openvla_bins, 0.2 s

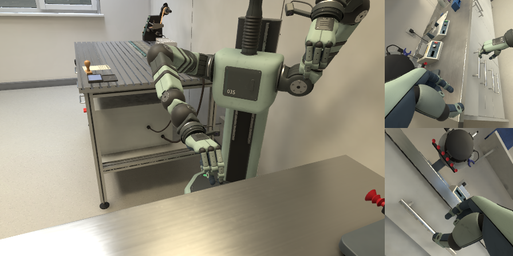R 53 115 589, 20 96 -18, 29 -24 -93, 20, tips 13 17 105, 13 62 105, 5 37 63, -9 34 55. L 256 -123 589, -4 89 46, 38 -41 83, 15, tips 13 -20 104, 13 -58 105, 5 -37 62, -9 -34 55. Camera 1221, 4 -89 -45

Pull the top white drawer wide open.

132 131 122 124 125 127 67 128 128 128 128 128 128 128 128 128 128 128 128 128 128 128 128 128 128 50 128 128 128 128 128 128 128 128 128 128 128 128
